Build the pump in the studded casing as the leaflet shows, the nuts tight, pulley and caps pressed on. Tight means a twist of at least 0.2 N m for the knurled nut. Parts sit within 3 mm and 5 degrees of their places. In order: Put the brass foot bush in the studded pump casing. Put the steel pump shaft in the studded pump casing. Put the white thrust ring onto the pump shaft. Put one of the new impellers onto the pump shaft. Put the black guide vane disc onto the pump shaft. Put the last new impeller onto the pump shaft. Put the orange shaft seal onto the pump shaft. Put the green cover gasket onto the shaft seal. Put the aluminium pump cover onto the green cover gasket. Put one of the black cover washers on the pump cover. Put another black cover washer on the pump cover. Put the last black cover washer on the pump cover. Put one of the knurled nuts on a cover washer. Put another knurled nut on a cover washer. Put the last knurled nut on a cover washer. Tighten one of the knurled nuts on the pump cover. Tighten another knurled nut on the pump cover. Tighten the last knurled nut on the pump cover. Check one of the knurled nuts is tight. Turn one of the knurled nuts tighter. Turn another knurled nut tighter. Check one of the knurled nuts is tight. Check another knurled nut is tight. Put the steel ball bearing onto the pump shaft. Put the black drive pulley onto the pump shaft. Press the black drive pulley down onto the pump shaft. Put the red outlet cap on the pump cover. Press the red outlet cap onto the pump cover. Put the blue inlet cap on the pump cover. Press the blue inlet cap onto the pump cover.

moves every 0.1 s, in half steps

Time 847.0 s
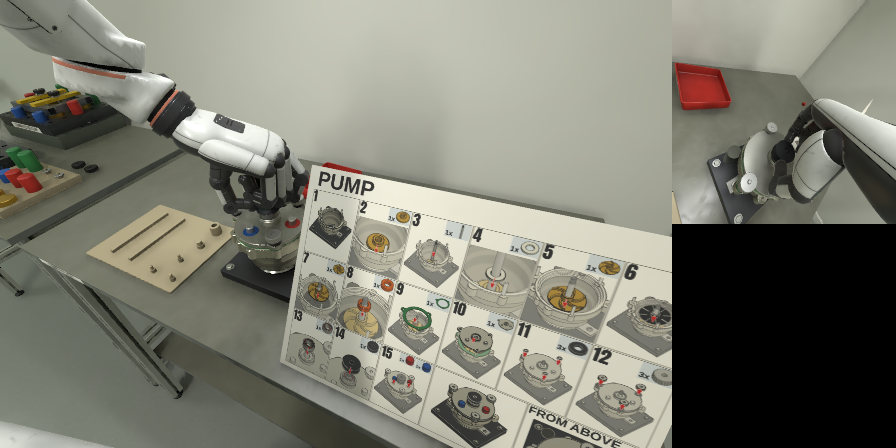C539 R468581358506600501599494513020t524537654i524595656m509562596r486558585l470557576e442454268

hold
Rm500500496r499501496l500501497
R502496499
R501494497m500501497r499501497l499501498
R501492497m500502498r500502498
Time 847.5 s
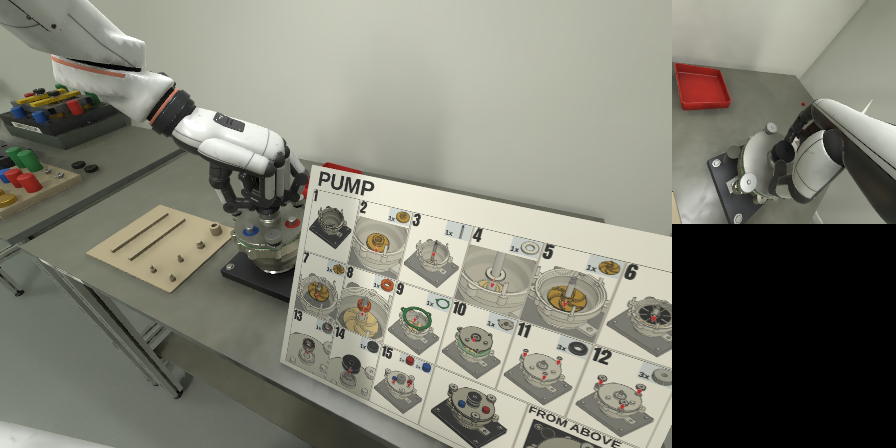C539 R468580358506600501599494513020t524537655i524595656m509562590r485559580l469559573e442454268

hold
R500496500
R500496500
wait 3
R502500499
R502502499
R501504497
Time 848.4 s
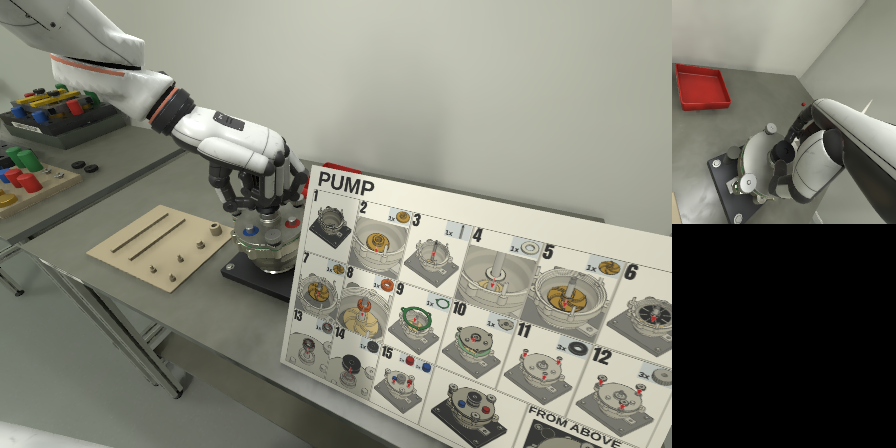C539 R468580358506600501599494513021t524537655i524595656m509564589r486560579l469559572e442454268

R501504497
R501504497
R499504498
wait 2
R501500497t500505499i501495499
Rt500502500i500498500
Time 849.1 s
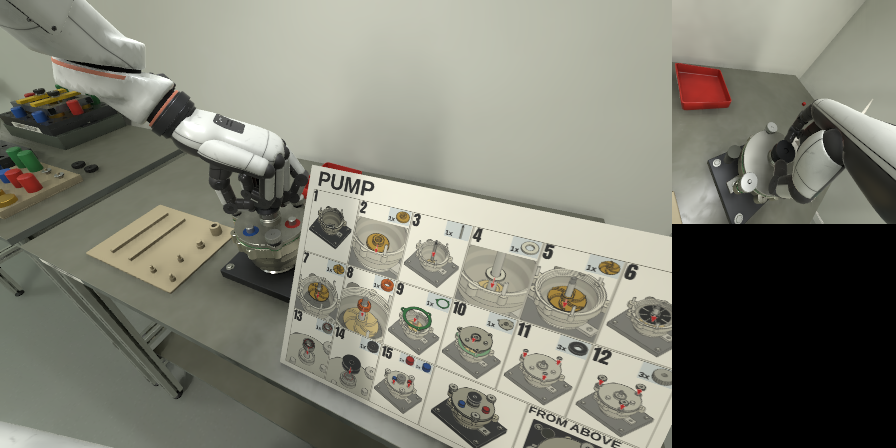C539 R468581358506600501599494513021t524537655i524595656m509564589r486560579l469559572e442454268

Rt500499500i500501500
R501498497
R502494499t500498500i500502500
R502486499t500497500i500502500
R500480500t499495501i499505500m500499502r500499502l500499502
R499478498t499496501i499504501m500499508r500496504
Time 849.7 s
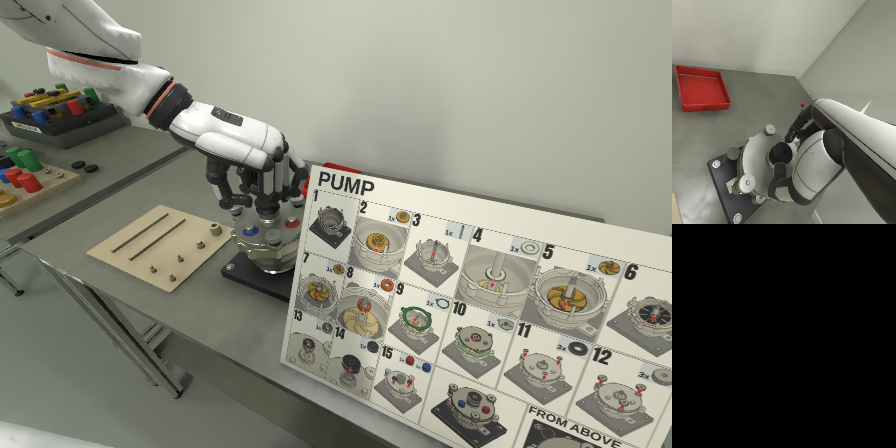C539 R468578358506600501599494513028t523532655i523600656m509563591r486560581l469559573e442454267

R501480497m500499508r500498509l501497507
R501484497m500500509r500499506l501499504
Rm500500508r500500504l502497505
Rm500500507r500500503l501498504
R502498499l501498504
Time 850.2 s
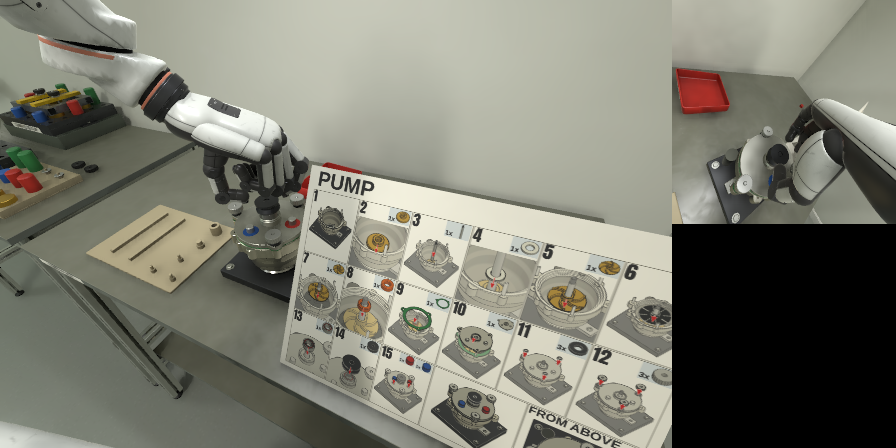C539 R468576358506600501599494513030t523531656i523602657m509562604r486557589l470555581e442453265

Rr500500503
R502498499r500500504l500501503
R505492511500504500500t500501499i500500499r500500503l500501502
R509482527497508499500t500503499i500498499l500501502
R515472542496512500500t500502500
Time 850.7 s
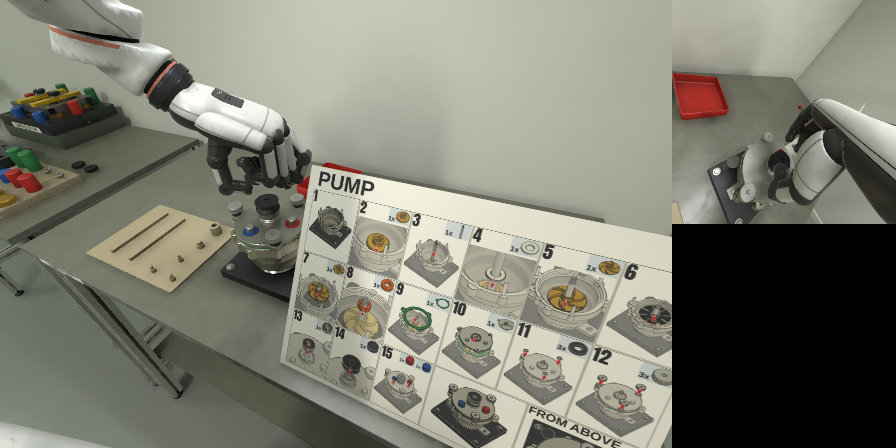C539 R469573362506600500599494509028t523532655i523601657m509562605r486557593l470555584e442454268

R524468551496516500500t500501500r500500501
R535478554496520500500t501502499i501497499
R548492554496522500500t501504499i501495499m500500498r500500498l500500498
R569500550497522499500t501502500i500498500m500500501r500499500l501500500
R585502544497522499500t500503500i500499500m500499500r500500499l500500499
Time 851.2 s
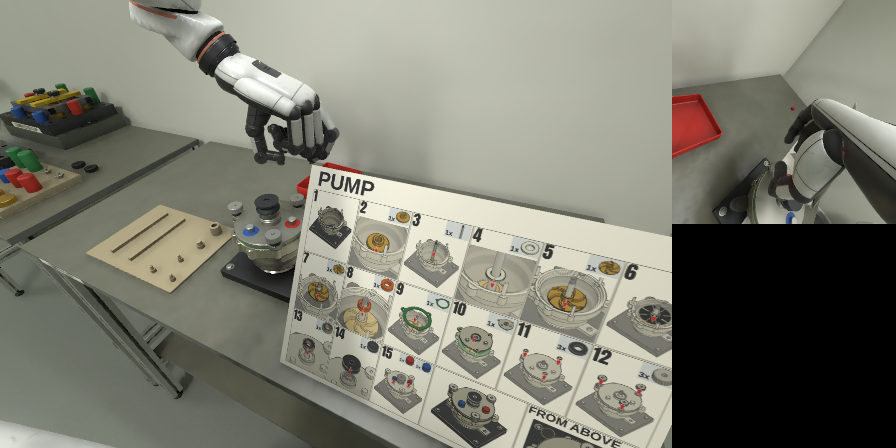C539 R482569377506600494599494490023t524536654i524596656m509562605r486557593l470555584e444461284

R599500535497522499500t500501501i500501501m500500502r500500501l500500501
R606498527497520499500t500501500i500499500
R600496511498518501500t500501500i500498500m500500499
R594498499499520498500i500499500m499500500
R589504486499518498500t500502499i500498499m500500499
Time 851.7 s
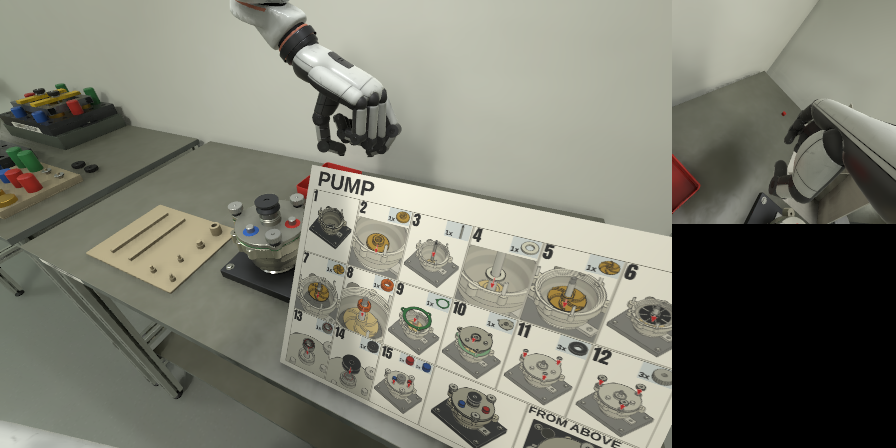C539 R509569381503599489595494470020t524537655i524596656m509562605r486557593l470556584e455471297

R585510477497516499500t500501500i500499500m500500501
R585516472499516498500t500501500i500498500m501500500
R586522471499516498500i500499501m500500501
R586524471498516501500t500501500i500499500m500500499
R587526469498516501500m499500500
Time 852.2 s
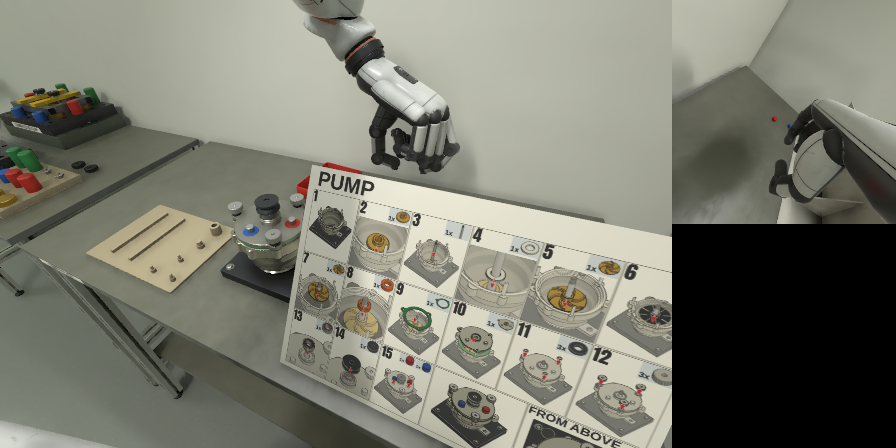C539 R533575374499599487589495456018t524539654i524594656m509562605r486557593l470556584e466477301

R586530467497516499500t500501499i500498499
R584530466497516499500t500501500i500499500m500500501
R581532465499514498500t500502500i500498500m501500500l500500499
R574532464499512498500t500501501i500500501m500500501l501500500
R569536460499508498500l500500501
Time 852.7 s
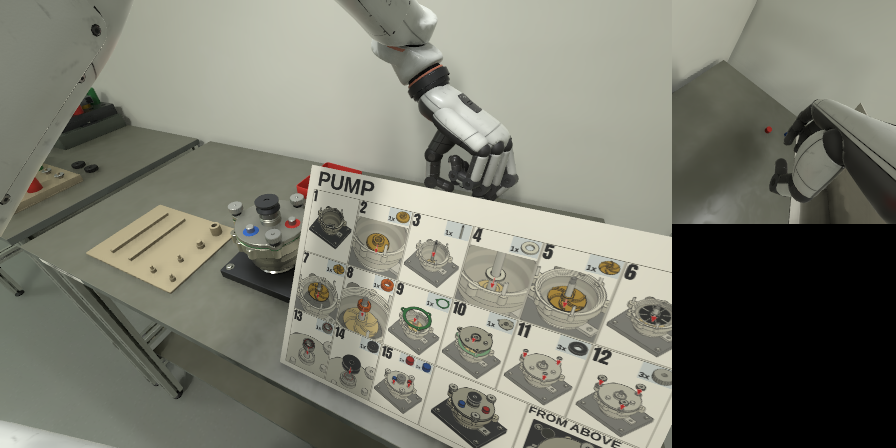C539 R555585364497599485583494444016t524540655i524593657m509561605r486557593l470556584e479486304

R564538454501506497500t500499500l500500501
R561544448501506497500t501500500
R561550448
R559556452499504498500
R554556456501506497500
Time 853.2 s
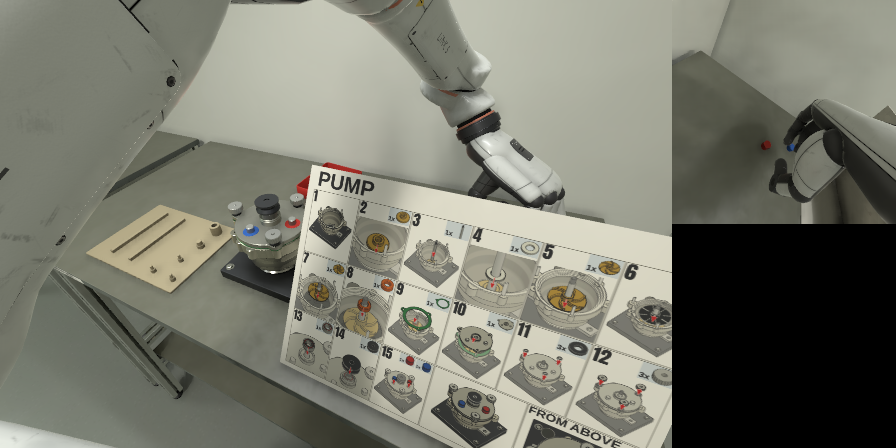C539 R573599351496599485580494440016t525540655i524593657m509561606r486557594l470555585e489492302

R544554468
R534552478
R521544489
R512532494
R504514498
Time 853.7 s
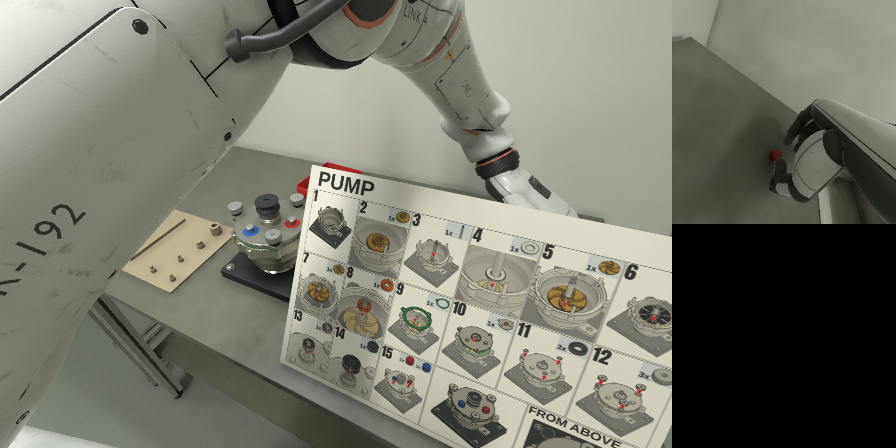C539 R580611347497599485579494439016t525540655i524593657m509561606r486557594l470555585e495499302

R499504498500500500500
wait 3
R497496499
hold
R496496500
R496496500
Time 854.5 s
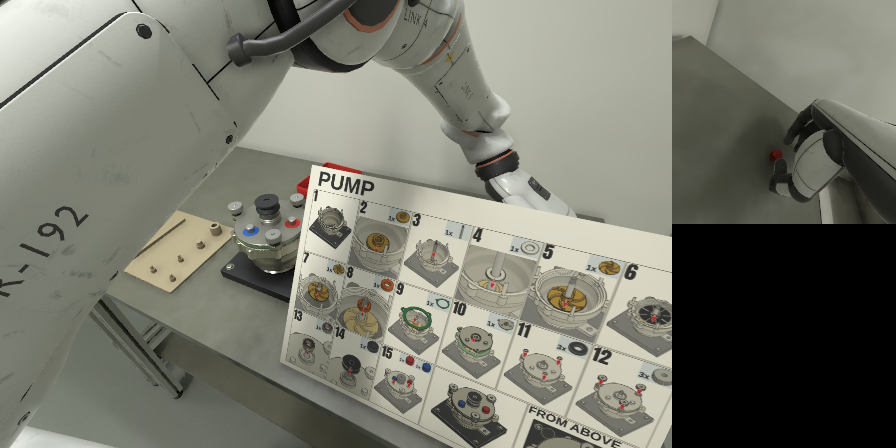C539 R580611347496599485579494439016t525540655i524593657m509561606r486557594l470555585e496500302

hold
hold
R497500499
R497502499
R498506496
R500510496
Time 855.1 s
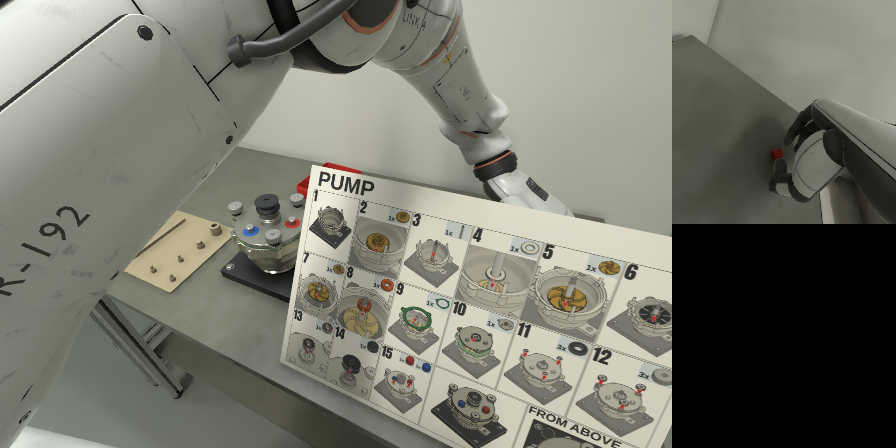C539 R580612347496599485579494439016t525540655i524593657m509561606r486557594l470555585e496500303

R500514496t499500500
R499514498
R497512499
R497510499
R497508499
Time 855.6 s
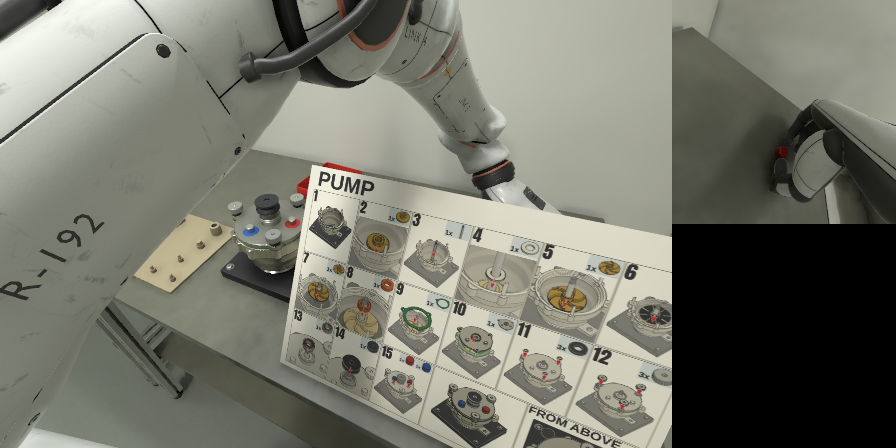C539 R580616347496599485579494439016t524540655i524593657m509561606r486557594l470555585e496502303

R499504498
R499500498
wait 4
R498500496
Rt501500500
Ri500499499
hold
hold
Rt500504500i500495500
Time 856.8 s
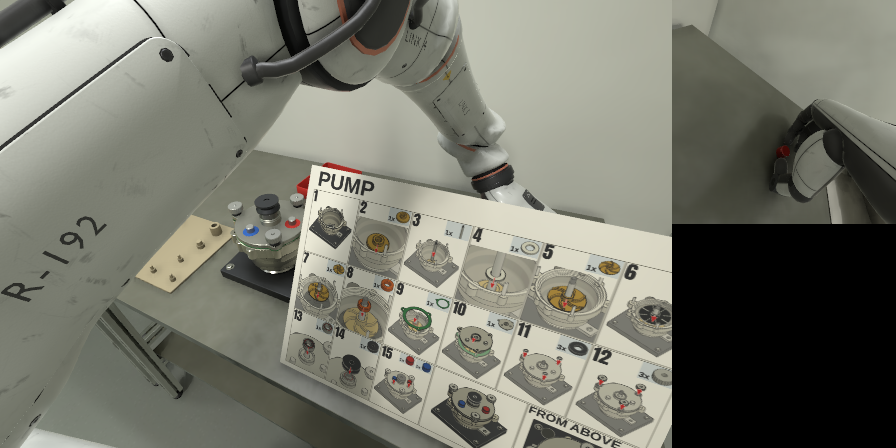C539 R580617346496599485579494439015t524541654i524593656m509561606r486557594l470555585e496502303

R500498500
hold
Rt500502500i501495500
Rt500502500i501495500
hold
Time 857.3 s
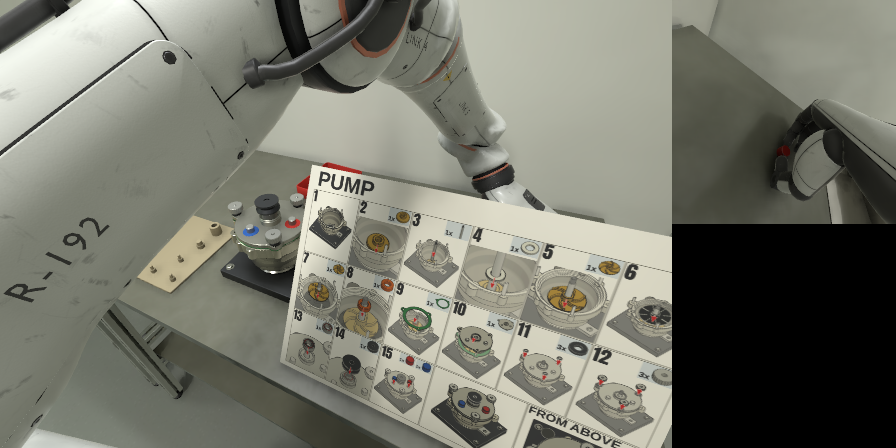C539 R580617347496599485579494439008t525545654i525586657m509561606r486557594l470555585e497503304

Rt500503500i500495500
Rt500499500i500499500m500501500
R499496498t500502499i500497499m500500497r500500498l500500498
R499494498t501504497i501496497m500499495r500500496l501500496
R499490498i501495497m500500495r500500496l501501496
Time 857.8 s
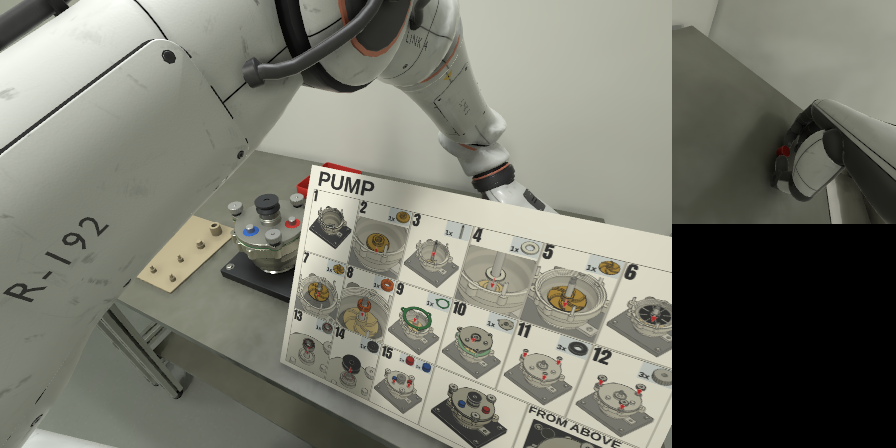C539 R580617347496599485579494439006t525546654i526584656m509561603r486557592l470556583e497503303

R499488498t500506498i501494498m500500495r500500496l501501496
R496484497m500500495r500500496l501501496
R496482497m500500496r500501496
R497480499m500500496r500501496l500501497
R499480498m500500496r500501496l500501497
